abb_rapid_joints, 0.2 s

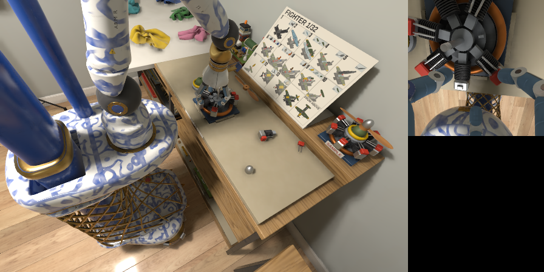R joints 20 2 16 134 9 43 108, 367 10 957, 4 12 -99, -47 -88 -12, 64, tips 0 -41 147, 34 20 146, -33 19 146. Torso joints 518. Base. Camera 36 -443 1451, 36 49 -80, 88 -47 10
MoveAbsJ [19.6,1.8,16.1,134.2,9.3,42.5,107.7], vmax, fine, tool0;
g_MoveTo 63.5;
Set_thumb [0.0,-41.5,146.6];
Set_index [34.2,19.7,146.3];
Set_middle [-33.3,19.0,146.4];
Set_torso [518.1];
Set_base [0.0,0.0,0.0];

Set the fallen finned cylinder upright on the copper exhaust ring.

MoveAbsJ [27.4,5.8,10.8,129.2,22.2,46.8,84.5], vmax, fine, tool0;
g_MoveTo 88.5;
Set_thumb [0.0,-52.0,146.7];
Set_index [45.3,26.1,146.3];
Set_middle [-45.5,26.4,146.3];
Set_base [-0.1,0.0,0.0];
